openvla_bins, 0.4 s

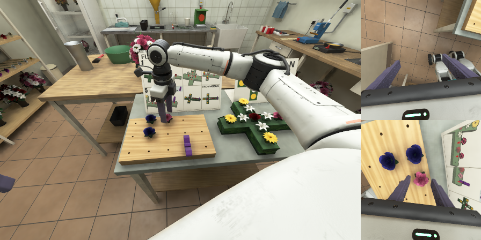R -62 -25 551, 0 69 73, 29 -69 66, 62. L -401 145 210, 0 69 73, 90 -32 30, 128. Base. Head -26 46. Camera 427, 0 -69 -73

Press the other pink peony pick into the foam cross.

128 137 137 128 128 128 124 128 128 128 128 128 128 255 128 128 128 128 128
